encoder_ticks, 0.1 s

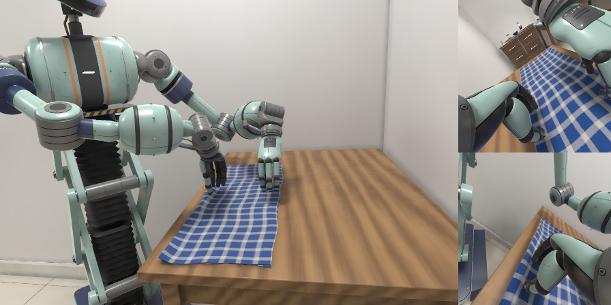R joints 69 -13 -90 62 103 -66 -67, 380 237 787, 0 0 -100, -70 72 0, 40, tips 15 19 125, 21 74 125, 4 74 125, -12 75 122. L joints 10 42 1 103 66 -79 -33, 493 353 792, -1 -1 -100, -72 69 0, 40, tips 15 -19 124, 21 -75 125, 4 -74 125, -13 -75 122. Torso joints 361. Camera 1162 -198 1117, -81 53 -25, 56 83 -8
2830,1905,1019,2757,3216,1292,1286,40,15,19,125,21,74,125,4,74,125,-12,75,122,2158,2530,2061,3223,2795,1151,1667,40,15,-19,124,21,-75,125,4,-74,125,-13,-75,122,361

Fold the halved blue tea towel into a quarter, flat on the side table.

2819,1907,1014,2758,3209,1299,1284,40,15,19,125,21,74,125,4,74,125,-12,75,122,2148,2525,2060,3210,2793,1165,1652,40,15,-19,124,21,-75,125,4,-74,125,-13,-75,122,361
